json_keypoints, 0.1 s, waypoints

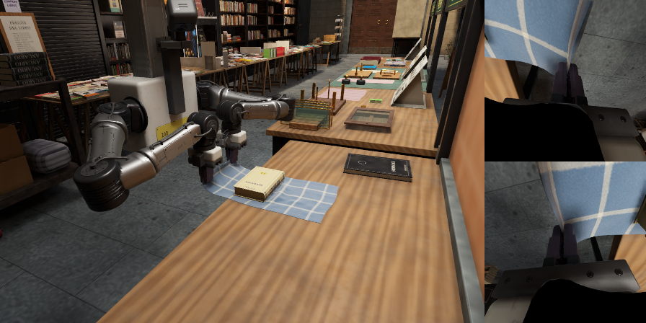R 371 -171 35, 0 -1 -100, 100 7 0, 3. L 359 -7 36, 0 0 -100, -100 -7 0, 3. Camera 949 -854 472, -50 77 -40, 85 53 -3
{"right": {"points": [371.0, -170.8, 154.5, 359.4, -172.2, 34.6, 381.8, -170.6, 34.5]}, "left": {"points": [358.9, -6.7, 155.6, 347.2, -7.6, 35.6, 370.0, -6.0, 35.6]}}

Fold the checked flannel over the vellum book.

{"right": {"points": [376.1, -172.3, 164.5, 366.2, -173.3, 44.5, 386.1, -172.0, 44.5]}, "left": {"points": [365.8, -8.0, 165.6, 352.8, -9.2, 45.6, 378.2, -7.5, 45.6]}}
